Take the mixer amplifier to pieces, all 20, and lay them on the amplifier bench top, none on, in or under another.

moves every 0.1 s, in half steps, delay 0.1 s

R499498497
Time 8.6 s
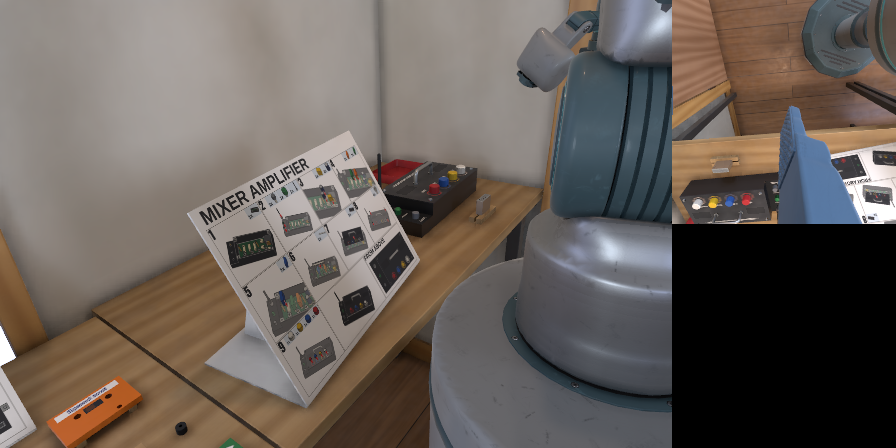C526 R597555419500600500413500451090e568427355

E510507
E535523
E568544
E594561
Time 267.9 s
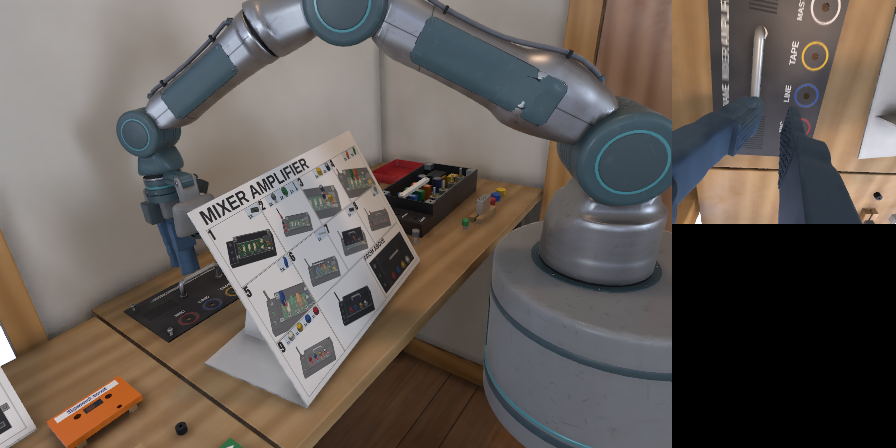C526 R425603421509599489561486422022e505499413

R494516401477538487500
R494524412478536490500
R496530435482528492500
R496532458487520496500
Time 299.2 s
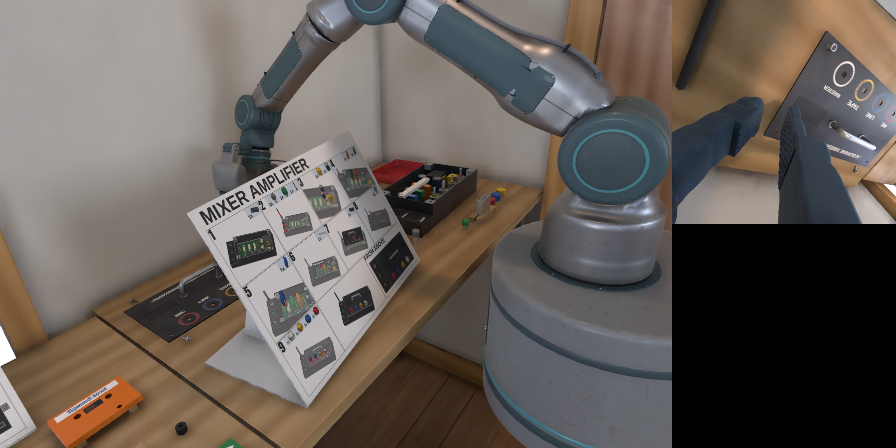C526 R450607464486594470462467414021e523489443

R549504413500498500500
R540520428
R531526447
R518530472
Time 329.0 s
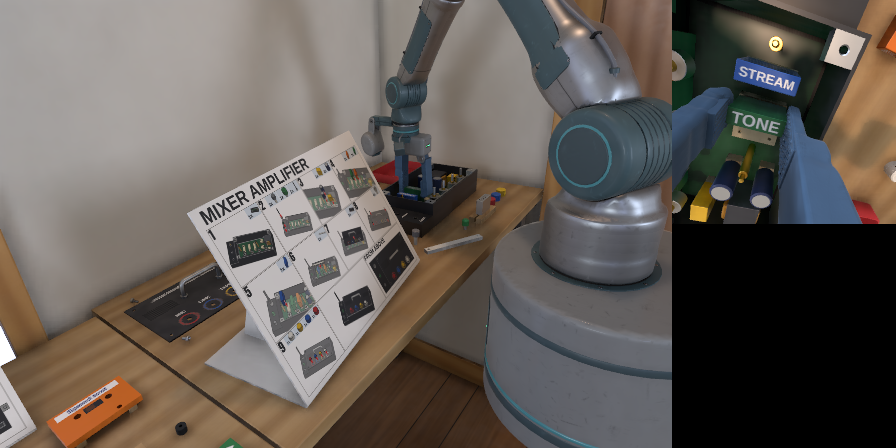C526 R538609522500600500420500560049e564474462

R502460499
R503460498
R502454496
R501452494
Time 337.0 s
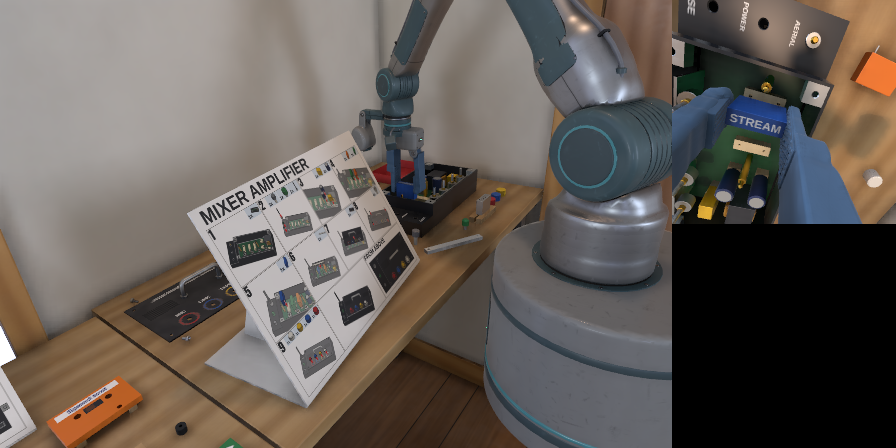C526 R532603514500600500420500560049e563469454

R502458496
R500478497
hold
hold
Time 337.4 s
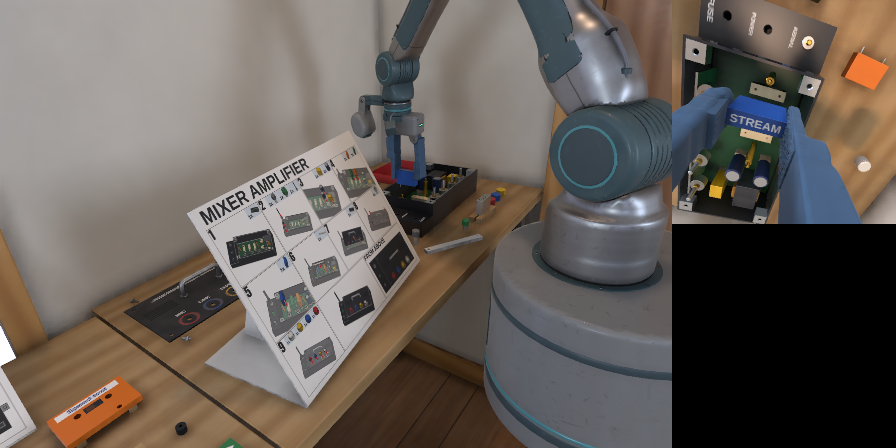C526 R532596514500600500420500560049e564467452

hold
R492482499497504502500
R478468501492510506500
R450468510482524516500
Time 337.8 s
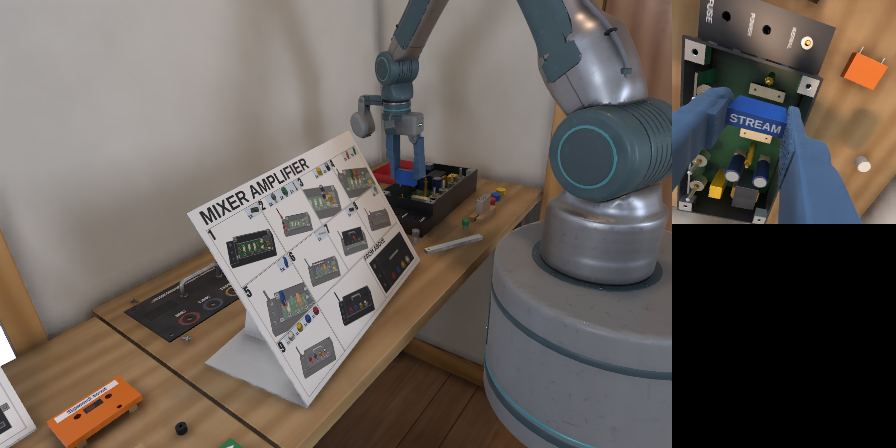C526 R531594514499600498421500562049e565467452

R420478518473536527500
R400490523470542535500
R390500522470544540500
R387508522475546544500
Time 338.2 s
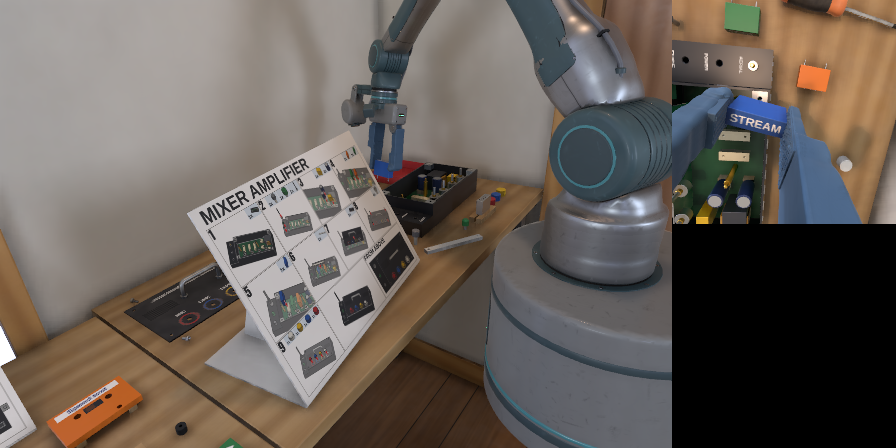C526 R513591519477596483440500580049e562475461

R388516523477546545500
R392526524482544545500
R400538527486542544500
R416548525491540542500
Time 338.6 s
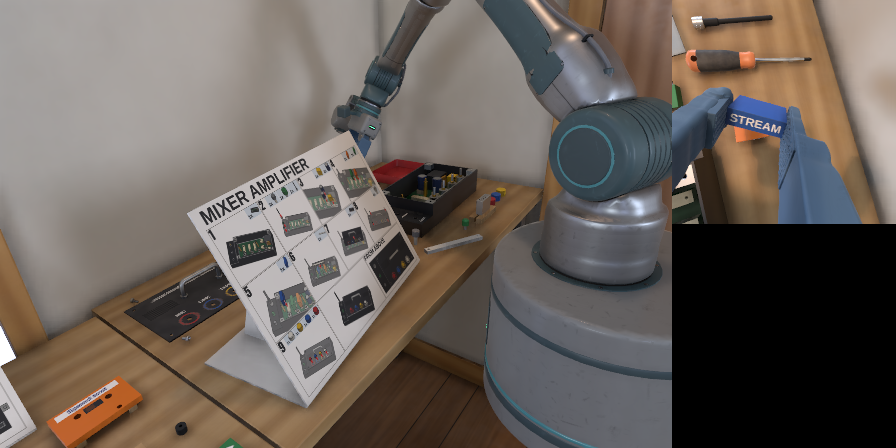C526 R490596524444581481469501595049e558485470

R434556519495534534500
R461558512497522522500
R483556506500510510507
R498544502502504504500
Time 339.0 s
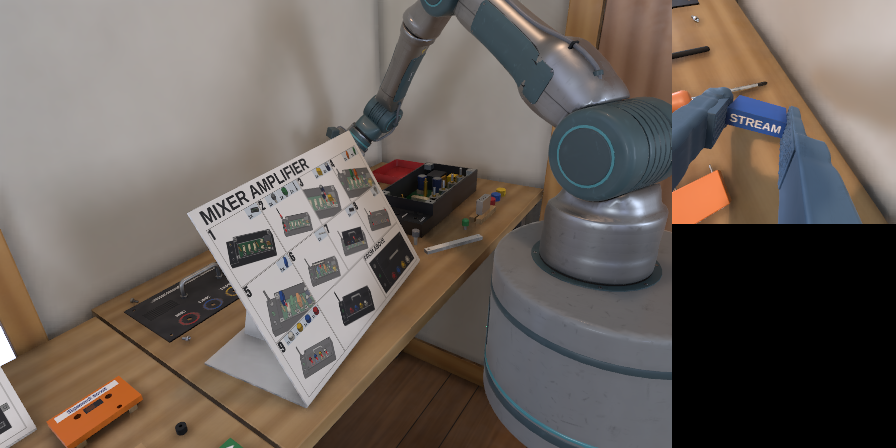C526 R478608528426567491488501599049e554496476

R500532498
R500522498
R500518498
R500512498
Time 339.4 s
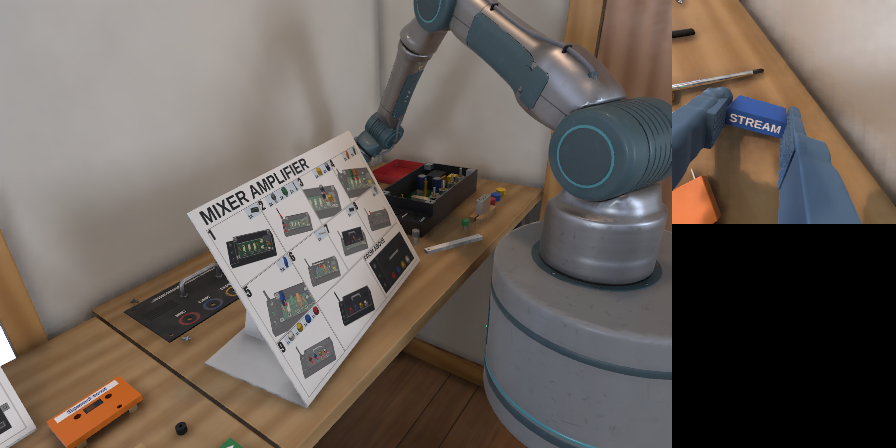C526 R477615529425566492489500599049e553500478

R498508498
hold
R500504496500500498514
R500504496500500498512
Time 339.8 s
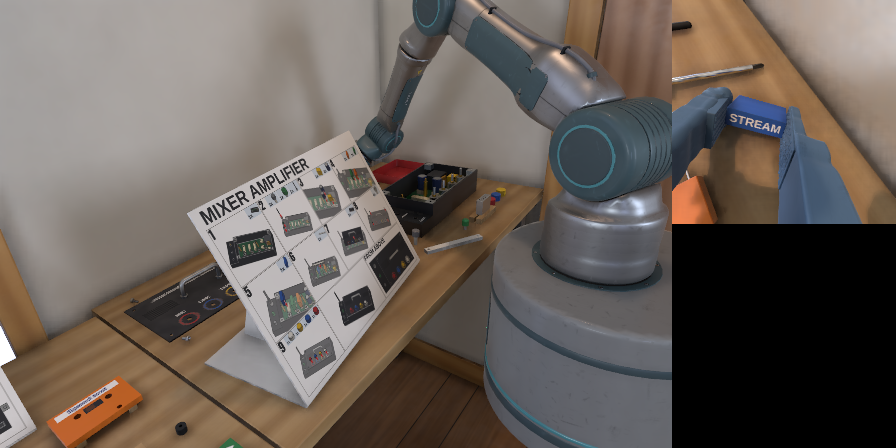C526 R477616529425565492489500599049e553501479

R500504496
hold
hold
hold
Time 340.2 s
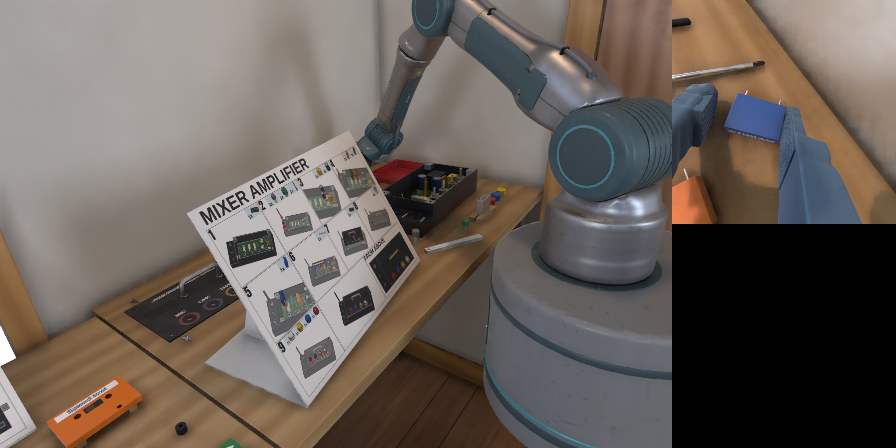C526 R477617529425566492489500599061e553501479

R500482500
R502464502500500500471
R506442503502502498500
R516428502503504494500
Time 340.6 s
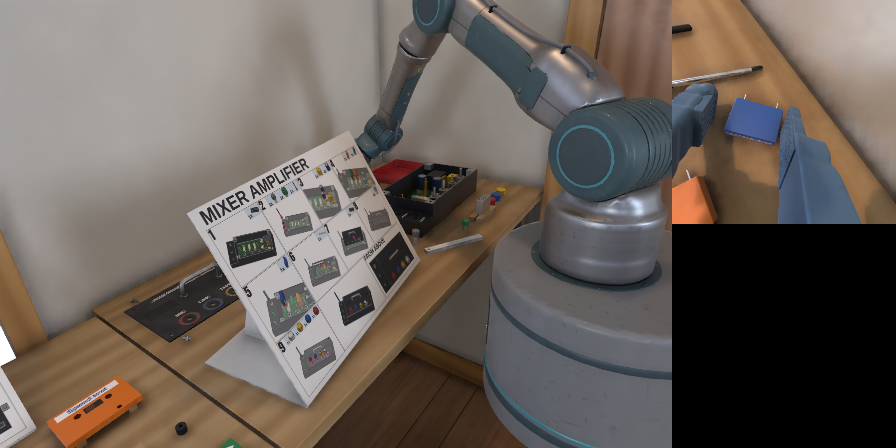C526 R478612529425566492489500599053e554497477

R546428505506514485500
R579440514511524475500
R601452518510528469500
R607464521509530466500
